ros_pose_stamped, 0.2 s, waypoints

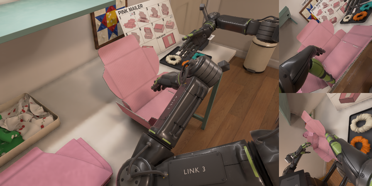R 489 -311 178, -58 81 8, 61 50 -61, 30, tips 56 104 75, 27 143 97, 4 153 102, -18 145 97, -39 120 89. L 395 55 136, 10 -3 -99, -93 34 -10, 96, tips 15 12 123, 21 -104 125, 4 -106 125, -13 -107 122, -28 -103 103. Base. Camera 135 528 596, 50 -58 -64, -76 -65 0
right_pose: {position: {x: 0.4886, y: -0.3110, z: 0.1783}, orientation: {x: -0.490, y: -0.471, z: -0.106, w: 0.726}}
right_gripper: {position: 0.0297}
right_thumb: {thumb_x: 0.0563, thumb_y: 0.1036, thumb_z: 0.0746}
right_index: {index_x: 0.0266, index_y: 0.1432, index_z: 0.0967}
right_middle: {middle_x: 0.0040, middle_y: 0.1532, middle_z: 0.1023}
right_ring: {ring_x: -0.0179, ring_y: 0.1447, ring_z: 0.0972}
right_little: {little_x: -0.0390, little_y: 0.1198, little_z: 0.0891}
left_pose: {position: {x: 0.3951, y: 0.0554, z: 0.1357}, orientation: {x: -0.573, y: 0.818, z: -0.041, w: 0.030}}
left_gripper: {position: 0.0960}
left_thumb: {thumb_x: 0.0153, thumb_y: 0.0122, thumb_z: 0.1230}
left_index: {index_x: 0.0213, index_y: -0.1043, index_z: 0.1247}
left_middle: {middle_x: 0.0038, middle_y: -0.1064, middle_z: 0.1250}
left_ring: {ring_x: -0.0127, ring_y: -0.1073, ring_z: 0.1217}
left_little: {little_x: -0.0276, little_y: -0.1034, little_z: 0.1027}
base: {forward: 0.0000, left: 0.0000, turn_left: 0.000}

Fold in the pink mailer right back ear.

right_pose: {position: {x: 0.4919, y: -0.3077, z: 0.1750}, orientation: {x: -0.491, y: -0.465, z: -0.104, w: 0.729}}
right_thumb: {thumb_x: 0.0566, thumb_y: 0.1037, thumb_z: 0.0748}
right_index: {index_x: 0.0265, index_y: 0.1433, index_z: 0.0966}
right_middle: {middle_x: 0.0041, middle_y: 0.1528, middle_z: 0.1027}
right_ring: {ring_x: -0.0180, ring_y: 0.1445, ring_z: 0.0975}
right_little: {little_x: -0.0395, little_y: 0.1219, little_z: 0.0856}
left_pose: {position: {x: 0.3867, y: 0.0428, z: 0.1101}, orientation: {x: -0.594, y: 0.803, z: -0.033, w: 0.025}}
left_thumb: {thumb_x: 0.0158, thumb_y: 0.0121, thumb_z: 0.1226}
left_index: {index_x: 0.0213, index_y: -0.1062, index_z: 0.1245}
left_middle: {middle_x: 0.0037, middle_y: -0.1064, middle_z: 0.1254}
left_ring: {ring_x: -0.0128, ring_y: -0.1068, ring_z: 0.1219}
left_little: {little_x: -0.0279, little_y: -0.1053, little_z: 0.1024}
base: {forward: 0.0001, left: 0.0000, turn_left: 0.000}
